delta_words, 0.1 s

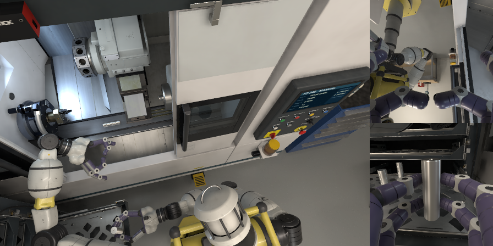R -345 1418 40, -95 1 -32, -32 1 95, 30, tips 29 -28 234, 29 28 234, -29 28 234, -29 -28 233. L -408 1251 413, 75 66 -5, 7 0 100, 192, tips 30 114 235, 29 -104 234, -29 -18 173, -29 18 174. Camera 2374, 3 88 47, 100 -3 0

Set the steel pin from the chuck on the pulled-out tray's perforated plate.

R left 3 near 1 tipaway 0 close 15t500528488i500458481m500458481r500540482 L right 1 open 1t500500500i500500501m500500500r500499500
